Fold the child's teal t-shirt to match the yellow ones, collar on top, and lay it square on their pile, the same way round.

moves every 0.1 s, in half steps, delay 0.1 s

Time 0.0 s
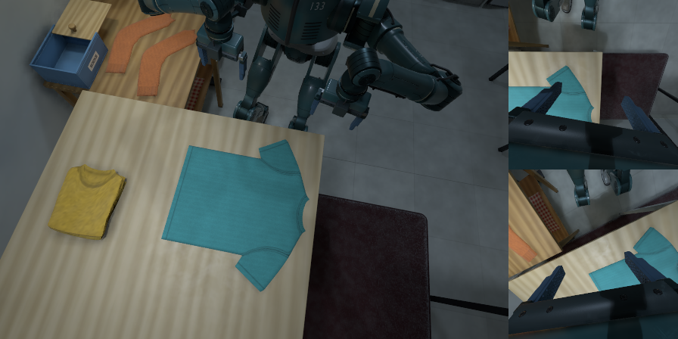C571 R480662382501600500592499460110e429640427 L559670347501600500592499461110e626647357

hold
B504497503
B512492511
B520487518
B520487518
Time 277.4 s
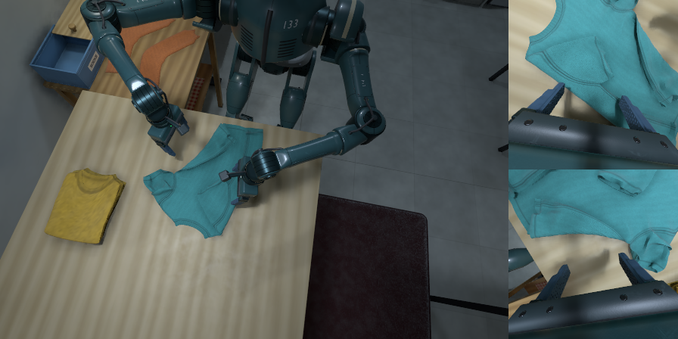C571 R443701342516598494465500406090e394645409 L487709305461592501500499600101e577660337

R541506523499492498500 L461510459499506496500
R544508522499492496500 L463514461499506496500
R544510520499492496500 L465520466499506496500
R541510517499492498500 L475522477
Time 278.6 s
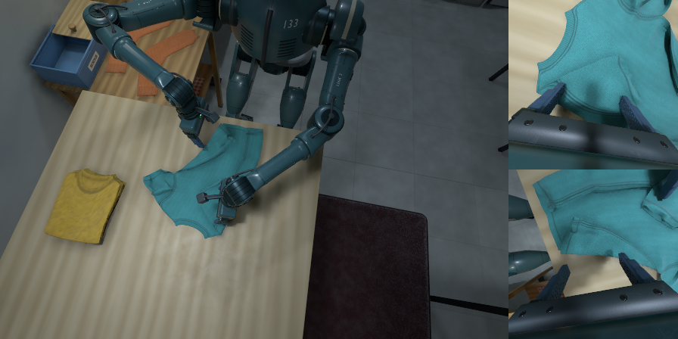C571 R463704351521598495477499403090e397646405 L475719293467594503508500600101e552663340

hold
L500500500
L500502500
L500504500
L500506500
L500506500
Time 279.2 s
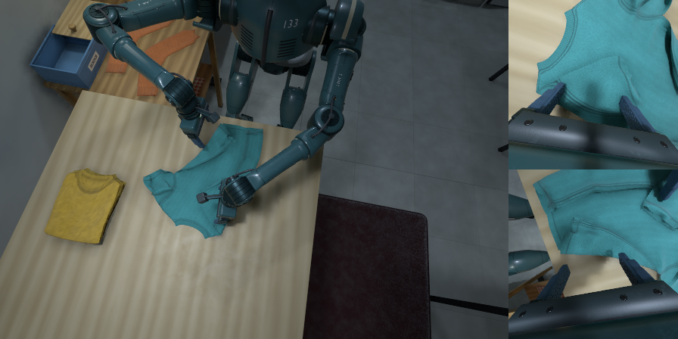C571 R463705351521598495478499403090e397646405 L475719293467594502507500600101e552663340

L500506500
L500506500
L500506500
hold
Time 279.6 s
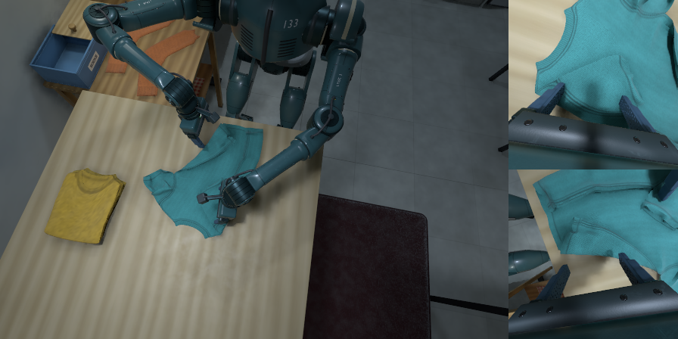C571 R463705351521598495478499403090e397646405 L475720293467594502508500600101e551663340

L500502500500500500497
L500502500500500500509
hold
hold
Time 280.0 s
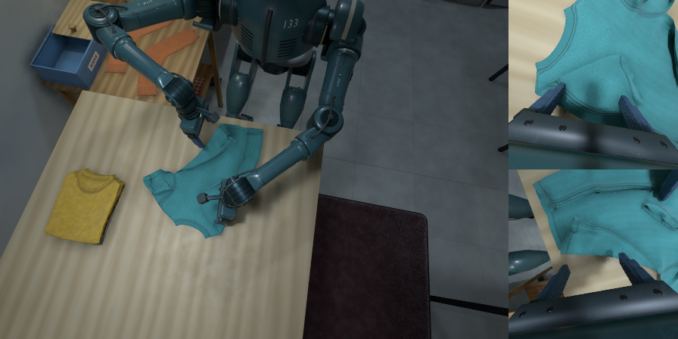C571 R463704351521598495478499403090e397646405 L475720293467594503508500600100e551663340

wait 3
L500504500
L502504499500498500500
L507504498500496500500
L512504495500494500500
L516506494500492500500
L517506492500492500500
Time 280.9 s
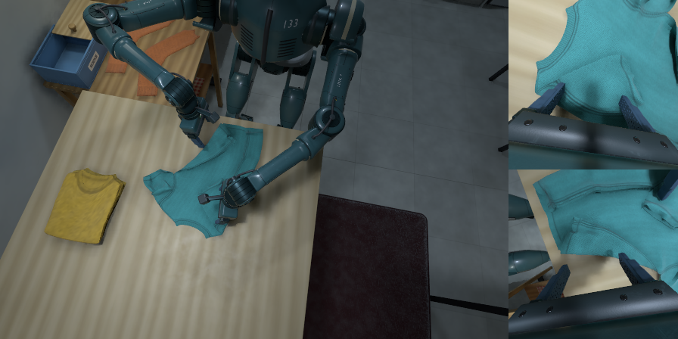C571 R463704351521598495478499403090e397646405 L476720293466594502505500600100e553664339

L517506492500492500500
L519506492501490498500
L520506493501490498500
L519506492499490498500
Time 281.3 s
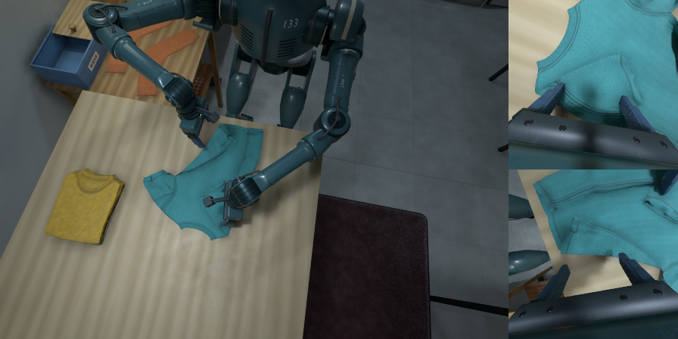C571 R463704351521598495478499403090e397646405 L479720291466594500499500600100e557664339

L519506492498490499500
L519506492500490500500
L521506491501492498500
L519506492501492498500
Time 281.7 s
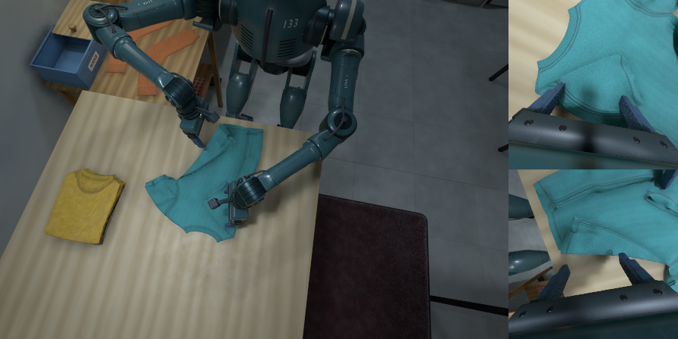C571 R463704351521598495478499403090e397646405 L482720290466594497492500600100e561664338

L519506492501490498500
L517506492500492500500
L514506493498494499500
L512506495500494500500
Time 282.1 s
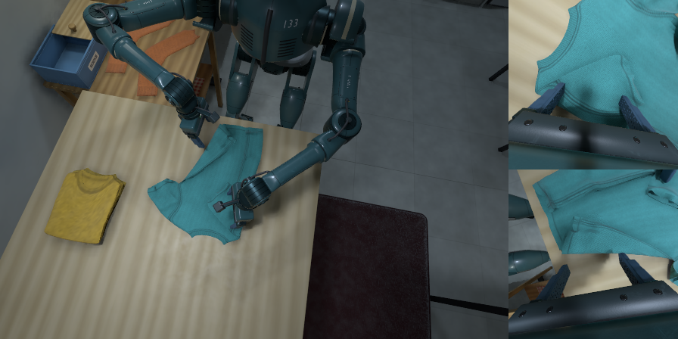C571 R463704351521598495478499403090e397646405 L485720289466594496486500599100e564663337

L509506496501496498500
hold
hold
hold
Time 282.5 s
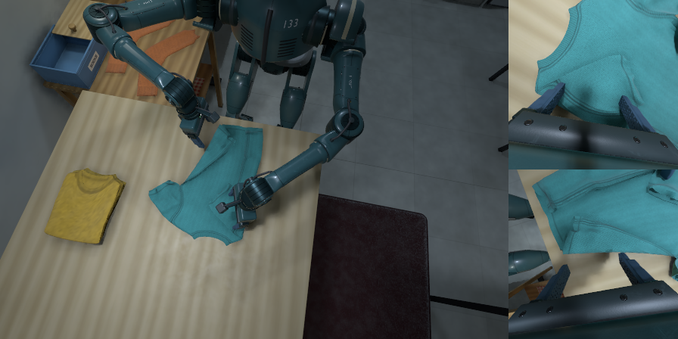C571 R463704351521598495478499403090e397646405 L487720288466594495484500599100e565663337

hold
R505500497500502500484
R510500494
R518500488501504502500
R525502482501508504500
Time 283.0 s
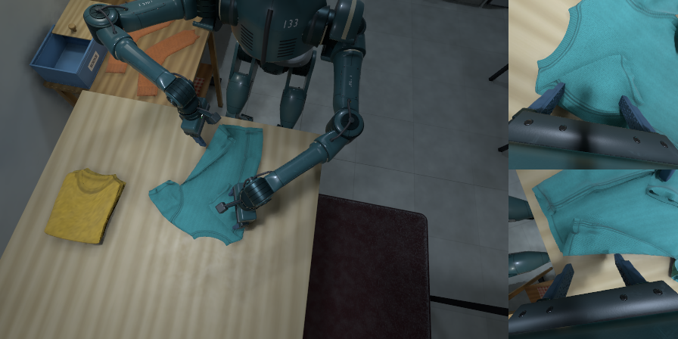C571 R464704350520598494476499403074e397646404 L487720288466594495484500599100e565663337

R532504480501510504500
R535506478501510504500
R535506478501510504500
R533508478501512504500
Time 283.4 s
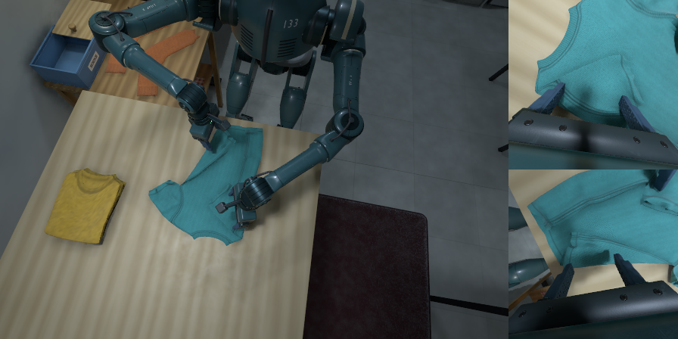C571 R471705346517598494470499405074e403645397 L487720288466594495484500599100e565663337

R532510480503512505500
R534512482503510505500
R532512481501508504500
R532514481501508504500
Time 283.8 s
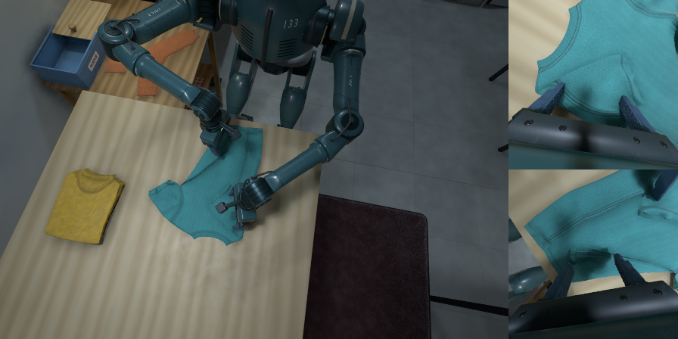C571 R478707342513599495462500407074e410645389 L487720288466594495484500599100e565663337

R534520480501508504500
R534524480501508504500
R529528483501508504500
R520530487503506505500
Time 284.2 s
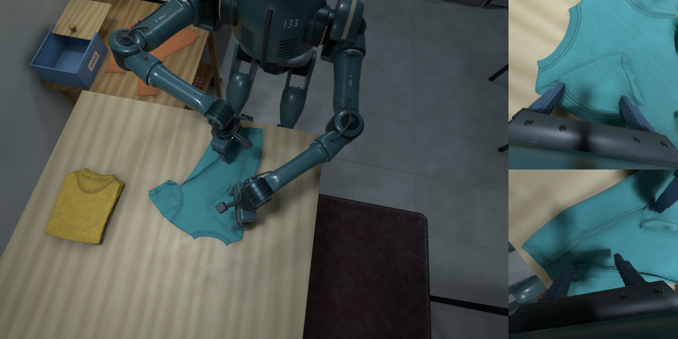C571 R485711338509599495457499410074e417646383 L487720288466594495484500599100e565663337

R508530492503504505500
R499526498501502504500
R496520501
R494514500
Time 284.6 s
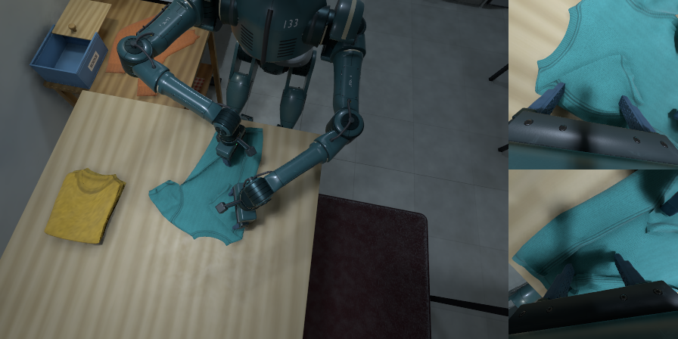C571 R486717337506600496455499411074e422648379 L487720288466594495484500599100e565663337

R491506502502500501500
R491502504
R486500507
R481500509e485490510
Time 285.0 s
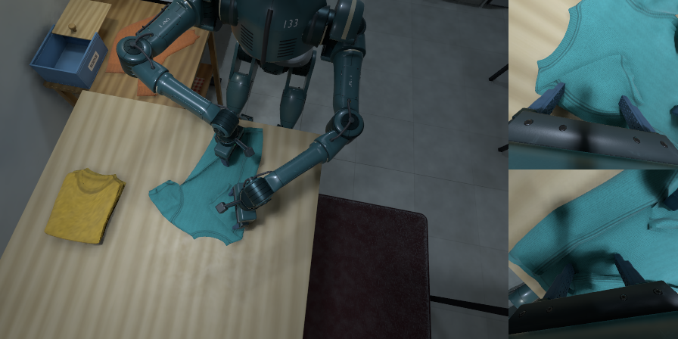C571 R484719338505600497455500411074e421649380 L487720288466594495484500599100e565663337

R475500510499500502500
R474500512
R472502513
R472502513
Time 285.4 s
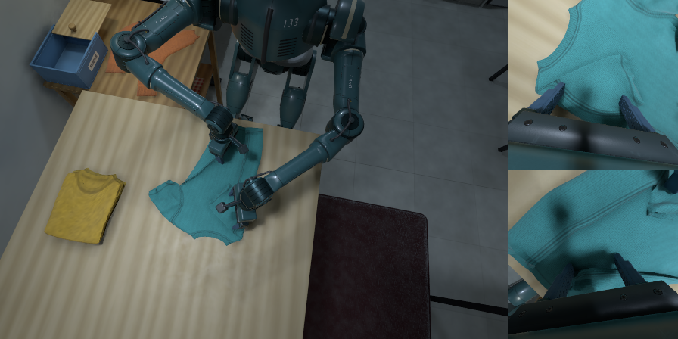C571 R479718340505600496455499411074e417648382 L487720288466594495484500599100e565663337

R472502513502500501500
R474500512
R474500512501500502500
R474500514
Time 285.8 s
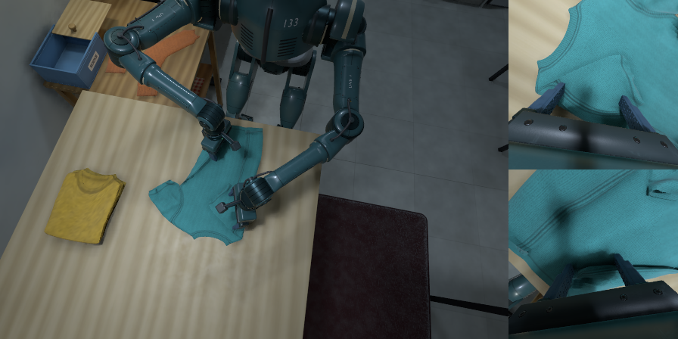C571 R474719343504600497455499411074e412648386 L487720288466594495484500599100e565663337

R472500513
R472502511
R474502512501500502500
R474502514
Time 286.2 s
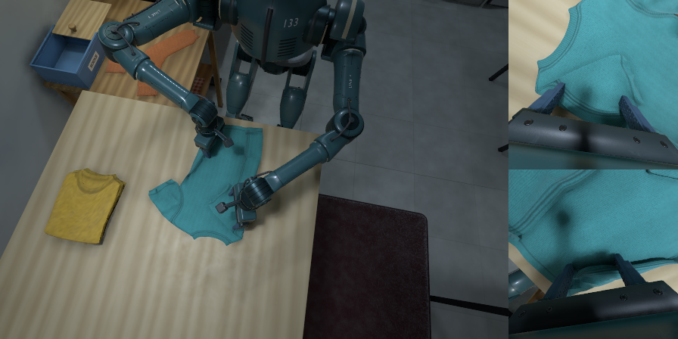C571 R468719346503600497455499411074e408647390 L487720288466594495484500599100e565663337

R474500514
R472500513501500502500
R473500516
R473502516
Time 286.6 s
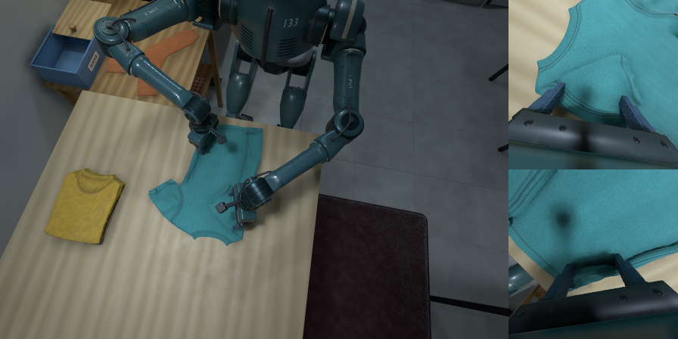C571 R462719349502600498455499411074e404647394 L487720288466594495484500599100e565663337

R472502513
R472502513501500502500
R472502513
R474500512
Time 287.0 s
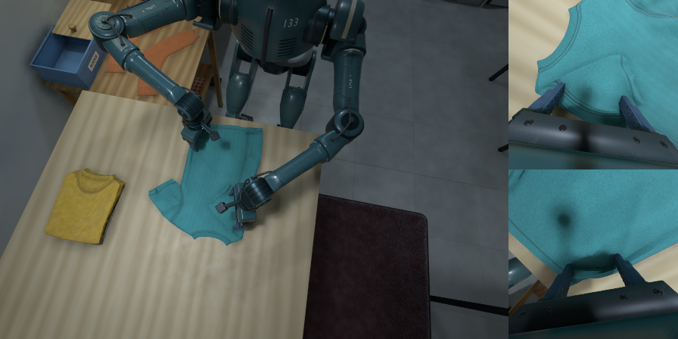C571 R456719352501600499455499411074e401647399 L487720288466594495484500599100e565663337

R474500512
R472500511
R472500513
R474500514
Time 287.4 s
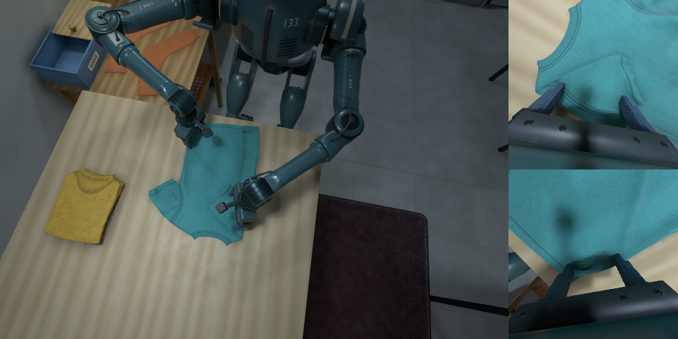C571 R450719354501600499455499411074e397648404 L487720288466594495484500599100e565663337

R474502514
R472502513e487494526
R474500512
R479500511
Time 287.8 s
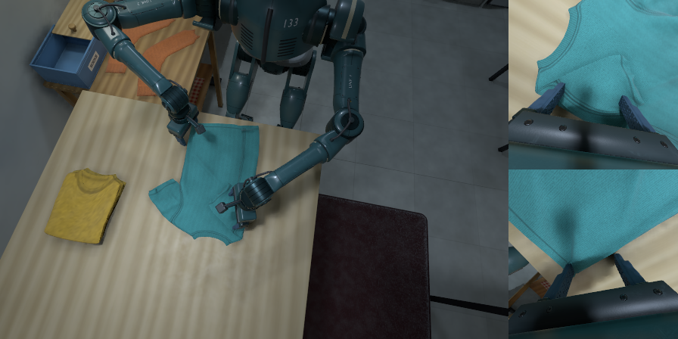C571 R445719357500600499455499411074e394647409 L487720288466594495484500599100e565663337

R483502508
R486500505
R491492502
R492482498500502500500
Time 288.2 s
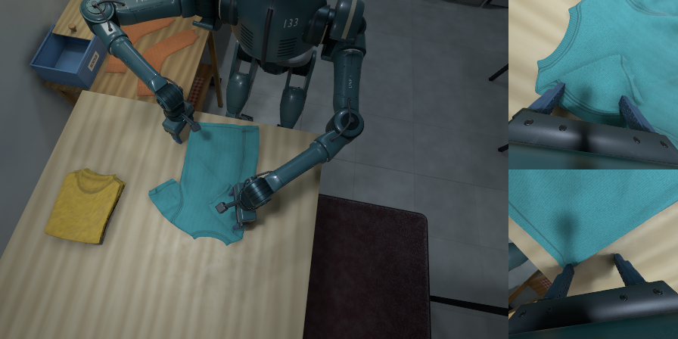C571 R441719359501600499455499411074e392647413 L487720288466594495484500599100e565663337

R487470493
R483462487500504500500
R482462481500506500500
R484466475502506501500
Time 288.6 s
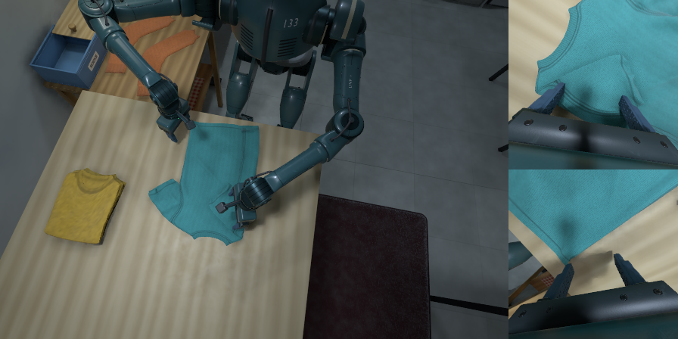C571 R439712357501600498453499412074e392646415 L487720288466594495484500599100e565663337

R485470463502506501500
R483474454500508500500
R481480445500508500500
R483484446500506500500
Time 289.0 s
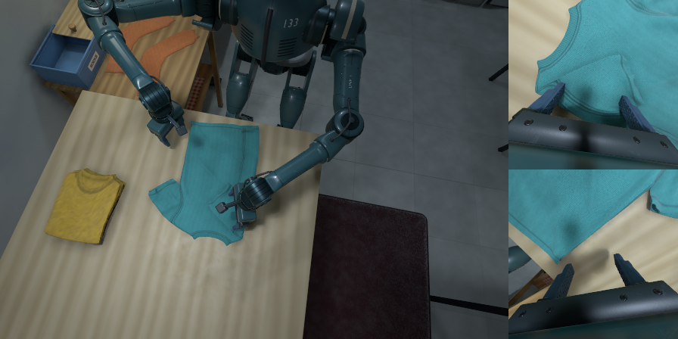C571 R435706349501600499448499414074e393643412 L487720288466594495484500599100e565663337

R489490454500504500500
R494496469
R496500484500502500500
hold
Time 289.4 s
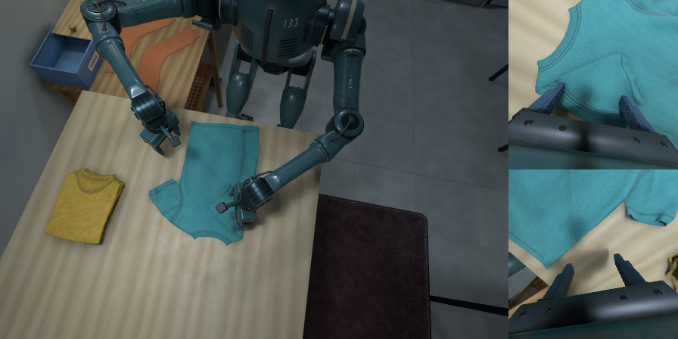C571 R433704341501600499446500416074e396643406 L487720288466594495484500599100e565663337

hold
hold
R499500498499502502460 L504500499
R497500495499504502500 L504492499
R498500493498506499500 L502482499
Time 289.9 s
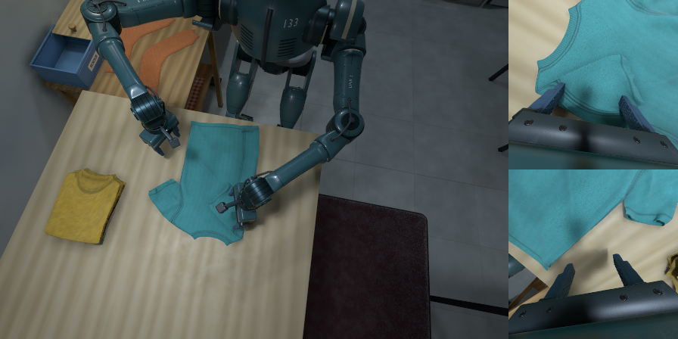C571 R433704340500600499445499417066e396643406 L487720288467594495484500599100e565663337

R496500491498510499500 L499474502
R493498486498514499500e506492493 L498468508
R494498484500516500500 L499468512
R495498488500512500500 L499480510
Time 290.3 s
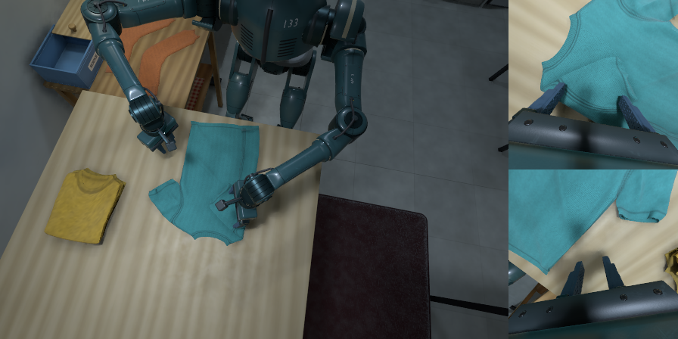C571 R432704338500600498438499421034e397642405 L487715289467594495484500599100e566661337

hold
hold
hold
L499498504500498500460
R499500498500504500500 L498498508500496500460
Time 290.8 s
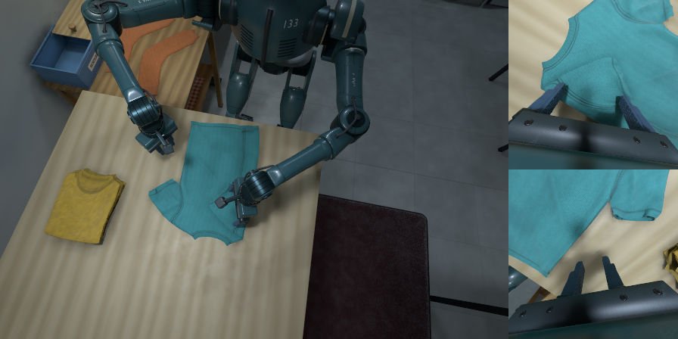C571 R431704337500600498435499424034e398642404 L487713290467594495484500599100e567659337

R498498493498508499500 L498494514500494500460
R497498489498512499500 L498492522500494500460
R495498486498516499500 L498488531500490500460
R494498482500520500500 L499486537501488498463
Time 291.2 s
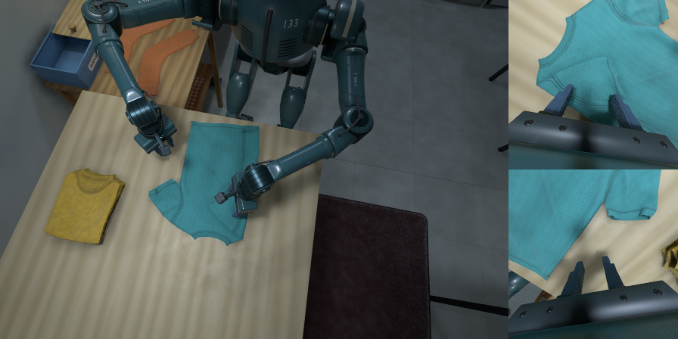C571 R431704335500600497430498428034e398642404 L487712294467594493479500598067e569659337

R493498478498524499500 L497482545502484499500
R492498475498528499500 L493478552502482499500
R490498475498530499500 L491478560502480499500
R491498473498532499500 L487480565501478498500
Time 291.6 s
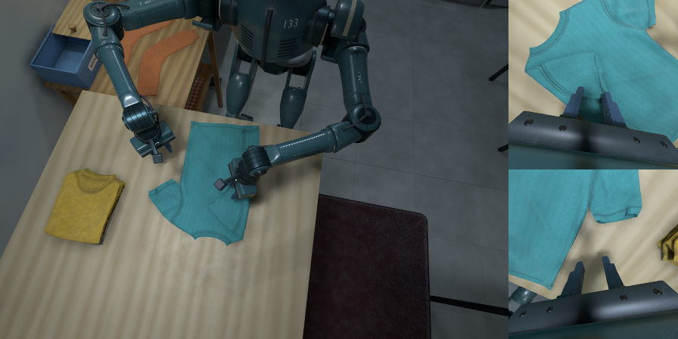C571 R429703331500600496418498442034e399642402 L485707304469595490468499595034e573656336

R493500471498532499500 L485482566502478499500
R493500471498532499500 L481484563502478499500
R493500473498532499500 L480486561502476499500
R493498473496532499500 L477488562501476498500
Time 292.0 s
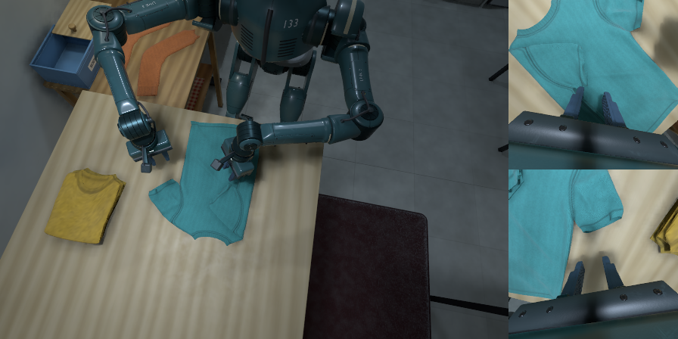C571 R427703325500600495407498463034e402642398 L482704317472595486453499588034e573652336

R494500474496532499500 L476492560502478499500
R494500474498532499500 L474494559502478499500
R495502472498532499500 L474498559502478499500
R495502472498532501500 L470502560501480498500
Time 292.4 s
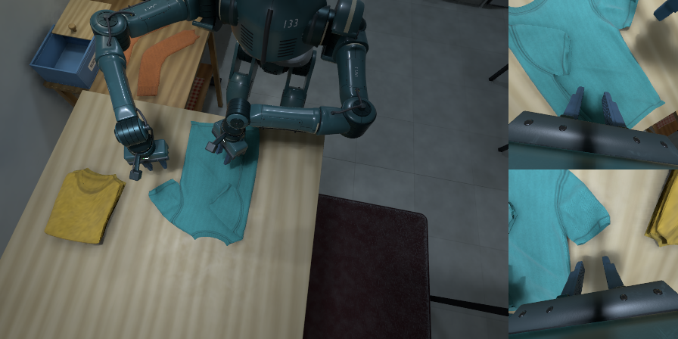C571 R426703320499600494401498486034e405643395 L477702330476595483438499579034e567649337

R496506474498532501500 L464502559501480498500
R496508474498532499500 L460502558502480501500
R496512474496532499500 L456504557502480501500
R498514475496530499500 L454506556501482498500
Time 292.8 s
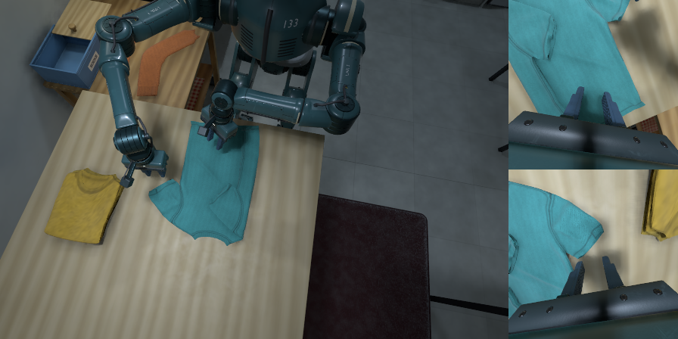C571 R425704314498600493400498509034e408643391 L469703342479596480427498569034e556648338

R498516477498530499500 L452506556501482498500
R498516477498530499500 L451506553502480499500
R499516479498526499500 L454508550502480499500
R500514484498522499500 L456510548501482498500
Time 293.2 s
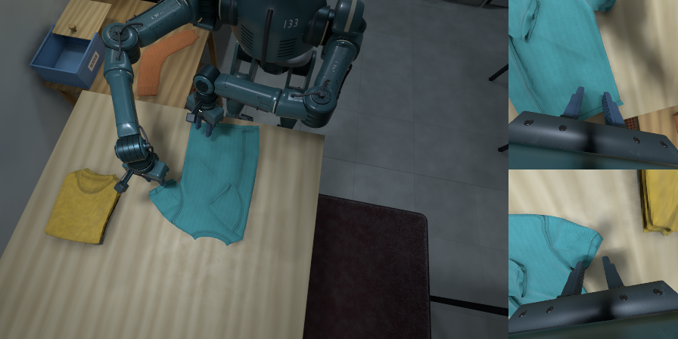C571 R425708309497600492405499531034e412645387 L459704353483596478418499558034e542648343

R499510487498518499500 L460510541500482500500
R501508490499514502500 L466510536500484500500
R500506492499508502500 L474516528502486501500
R499504496500504500500 L479522524502490501500
